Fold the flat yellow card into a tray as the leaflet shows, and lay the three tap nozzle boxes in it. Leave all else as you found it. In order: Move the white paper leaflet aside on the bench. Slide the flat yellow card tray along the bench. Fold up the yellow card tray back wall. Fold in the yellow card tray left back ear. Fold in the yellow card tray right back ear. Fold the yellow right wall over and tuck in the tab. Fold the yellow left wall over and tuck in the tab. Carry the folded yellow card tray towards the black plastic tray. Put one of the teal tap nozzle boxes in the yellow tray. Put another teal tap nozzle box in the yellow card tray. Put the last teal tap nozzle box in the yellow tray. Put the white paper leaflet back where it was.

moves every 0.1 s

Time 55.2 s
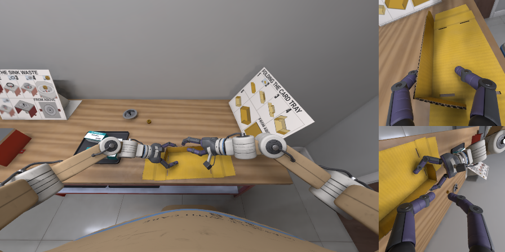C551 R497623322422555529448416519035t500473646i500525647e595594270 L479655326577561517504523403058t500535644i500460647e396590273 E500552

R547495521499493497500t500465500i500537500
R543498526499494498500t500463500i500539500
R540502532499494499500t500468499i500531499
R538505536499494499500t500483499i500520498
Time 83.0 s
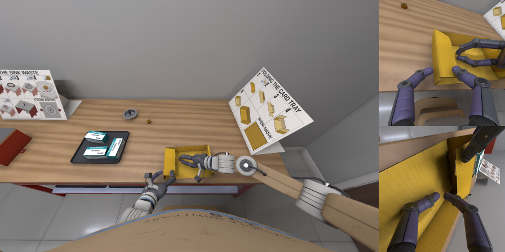C551 R488655320423556530448417519006t500488646i500511646e585600267 L470649302518558579597475497039t500530647i500475646e410606222 E500552

L502510501502501510500t500498500
Rt500493501 Lt500497500
Lt500496499
Li500501500
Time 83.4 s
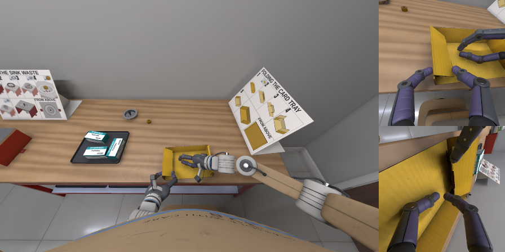C551 R488655320423556530448417519006t500488646i500511646e585600267 L470652302513558580598483496038t500529647i500474646e413607221 E500552

L499500501t500493498i500508498
L498502502499500503500t500485495i500520493
Rt500493500 L497503503498499506500t500476491i500532486
L497504504498499507500t500480493i500524490
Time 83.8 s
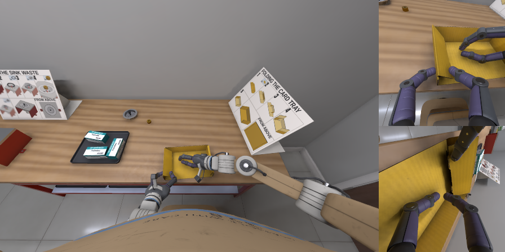C551 R488655320423556530448417519006t500488646i500511646e586600267 L469652303511560580599487497016t500518643i500485643e415607222 E500552

L499504504498499507500t500490498i500516495e511503506
L498504505498499507500t500489497i500518494
Rt500491502 L498506506497499507500t500486495i500520492
L497507507497499507500t500484493i500523489
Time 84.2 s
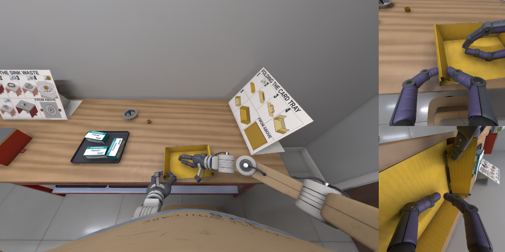C551 R488655320423556530448417519004t500489645i500511646e585600268 L469653304504562578600496498011t500516643i500488643e419608224 E500552

L497508508498499507500t500482492i500525488
Rt500491502 Li500524489
Li500523488
L498504506i500523489
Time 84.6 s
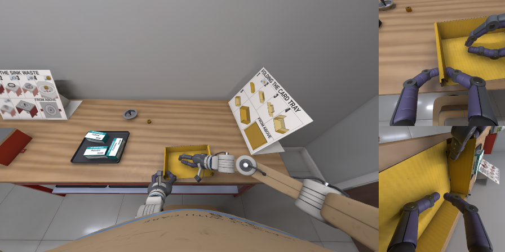C551 R488655320422555530448417519006t500488646i500511646e585600268 L468654305500564577600502498007t500514642i500490641e422608225 E500552

hold
hold
R501491498 Lt500487495i500520491
R499471499e513495502 Lt500488496i500518493
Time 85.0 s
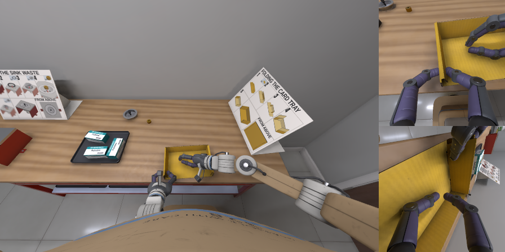C551 R488654320423556530447417519009t500485647i500511646e586600268 L468654305500563577600502498007t500514642i500491641e423608225 E500552

R487458503501496504500t500496500e505491513 Lt500489496i500516493
R475463505500491503500t500505499 Lt500490497i500515494
R465469507500487502500t500507499 Lt500491497
R461475508500486501500t500506499 Li500514494
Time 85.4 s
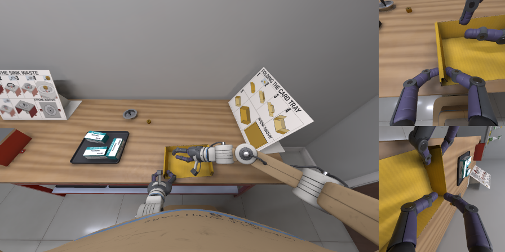C551 R479639321418553522449415514009t500485647i500511646e583595276 L468654305500563577600502498007t500514642i500490642e422608224 E500552

R463489506500489500500
R467501503500492500500 Lt500491497i500514495
R476512500t500501500
R484517499
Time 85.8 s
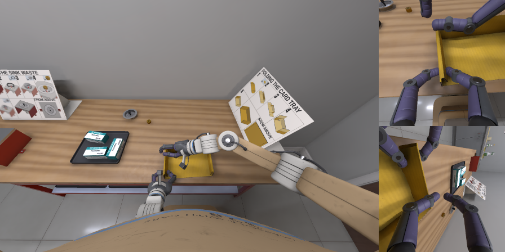C551 R466639322416553511448415507006t500488646i500511646e570592283 L468655305500564577600502498007t500514643i500490642e423608224 E500552

R494516499
R501513499
R505514499 Lt500489496i500516494
R505516500t500491503
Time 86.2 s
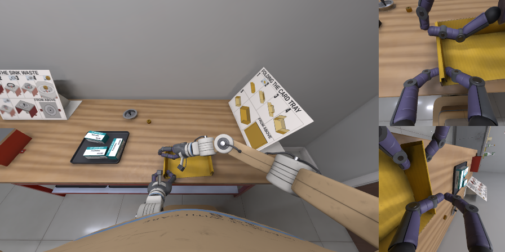C551 R465643322416552512448415507000t500498642i500512647e567592283 L468655305500564577600502499006t500513643i500491642e422608224 E500552

R506518500t500487505
R506519500t500481508 Lt500490497i500516494
Rt500476510
R504514500t500470512 Lt500488496i500516493
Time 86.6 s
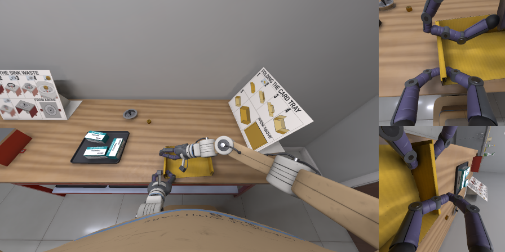C551 R466646323415552512449414507000t500506637i500515648e567593282 L468655305499564577600503499004t500513644i500492643e422608225 E500552

Rt500466513
Rt500462513
Rt500459513
Rt500455513
